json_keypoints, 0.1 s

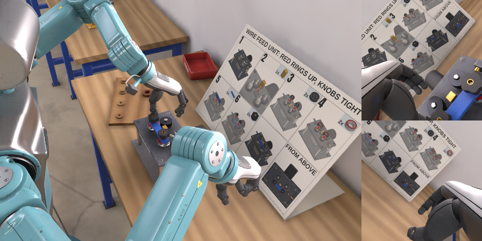R 546 -367 191, 0 0 -100, 100 6 0, 18, tips 15 23 124, 15 70 125, 7 44 74. L 530 -11 147, 0 0 -100, -99 14 0, 49, tips 4 -12 123, 24 -76 125, 6 -76 125. Base. Camera 263 -729 773, 30 70 -65, 92 -38 2
{"right": {"points": [545.8, -367.0, 310.8, 527.2, -368.5, 190.8, 565.6, -366.3, 190.9], "thumb": [15.2, 23.5, 124.4], "index": [14.9, 70.2, 125.4], "middle": [6.6, 43.7, 73.6]}, "left": {"points": [530.4, -10.6, 266.8, 495.8, -6.2, 146.9, 564.2, -15.7, 146.7], "thumb": [3.7, -12.0, 123.0], "index": [24.1, -76.2, 125.5], "middle": [6.2, -76.0, 125.3]}, "base": [0.0, 0.0, 0.000]}

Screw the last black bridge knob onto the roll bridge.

{"right": {"points": [545.6, -367.6, 310.8, 526.8, -369.0, 190.7, 565.7, -366.7, 190.9], "thumb": [15.4, 23.6, 124.3], "index": [14.8, 69.8, 125.4], "middle": [6.6, 43.8, 73.8]}, "left": {"points": [529.6, -23.1, 267.8, 501.4, -20.0, 147.8, 557.8, -27.7, 147.8], "thumb": [11.7, -25.0, 123.0], "middle": [6.1, -76.1, 125.2]}, "base": [0.1, -0.1, 0.000]}
